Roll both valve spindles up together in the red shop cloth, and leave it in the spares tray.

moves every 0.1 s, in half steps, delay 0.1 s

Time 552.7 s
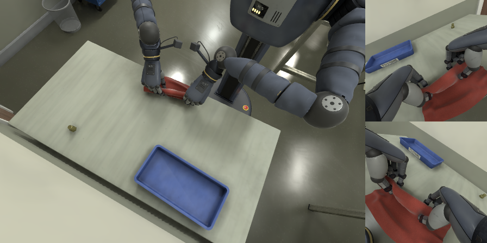C569 R485662344522597496482500402007t517529624i518560625m507543566r490542559l478540553e460614448 L509659335473595516550500587001t516467624i516447626m506455566r490458559l479459553e594599296

R498498498t497492500i498514500m500499507r500499503 Li501508497m500501502
Rt498493500i497512499m500500502r500500502l500499503 Lr500500501
Rt500498500i498504499m499501503r500500502l500500502 Lr500500501l501500501
Ri499499500r500500502 Lm500500501
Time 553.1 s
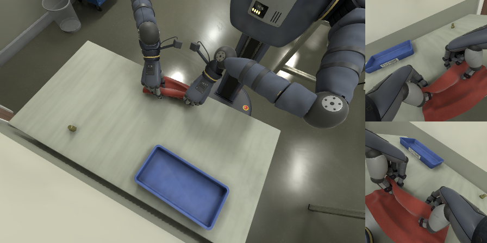C569 R485661344522597496482500402022t515521624i515574625m506543572r490541564l479539559e460614448 L509659335473595516550500587000t516467624i516447625m506456568r490458560l479460555e594599296

Rr500500502 Lr500501501
Rm500501501 Lm500500501l500501501
Rr500499501
hold
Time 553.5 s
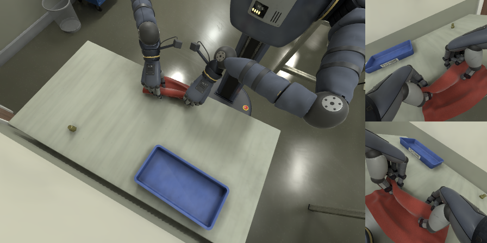C569 R485661344522597496482500402021t515522624i515573625m506543574r490541566l479539560e460614448 L509659335473595516550500587000t516466624i517448625m506456569r490459561l479460556e594599296

Ri500499500
Rt500503500i501497500 Lt500495499i501504499m500500501r500500501
Rt500507499i501493499m500500498r500501498l500500498 L498504498t499503500i499494501m500500503r500500502l500500502
Rt500511498i501488498m500500497r500500497 L498506498t499511500i498482500m500500504r500501503l500500503
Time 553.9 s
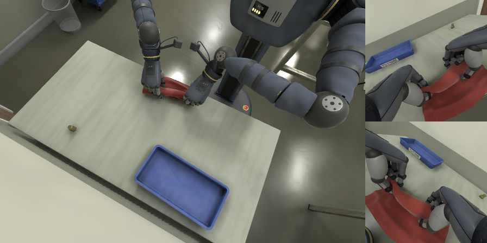C569 R485661344522597496482500402018t515524624i516570625m506544574r490540566l479539559e460614448 L509659335473595516550500587000t516466624i517447625m506457570r490459562l479461556e594599296

Ri500492498m500500497r500500497l501500497 L498508498t499513500i499481500m500500504r500501503l500501502
Rt500504499i500496499m500500497r500500497 L500506498t499512500i499484499l500500502
Rt500501500i500499500m500500497r500500497l501501498 L500504498t500506500r500500502
R502498500i500500501m500500497l500500498 Lt500502500i499497500
